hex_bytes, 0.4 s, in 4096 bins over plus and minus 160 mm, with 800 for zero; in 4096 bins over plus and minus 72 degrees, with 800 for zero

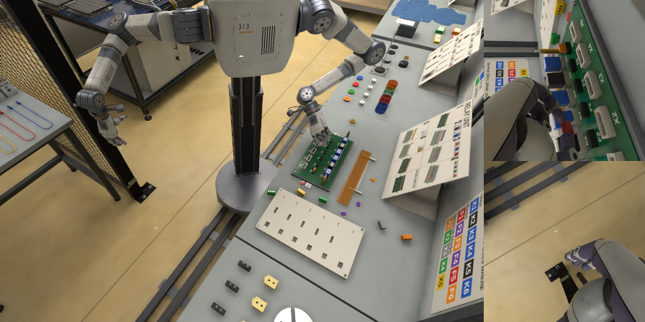R -541 809 843, 13 71 69, -12 71 -70, 96, tips 15 -12 123, 21 106 124, 4 106 125, -13 107 122, -28 104 102. L 358 853 798, 68 71 -20, 24 5 97, 7, tips 18 -31 107, 18 -61 108, 6 -45 64, -10 -43 57, -22 -41 52. Base. Camera 910, -1 78 63, 100 2 0

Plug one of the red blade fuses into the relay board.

800800800800800800000800800800800800800800800800800800800800800800754A049388F66BF8B7FFF7F57E77F480280D7F68008008008028017F47FA8007F2800800800
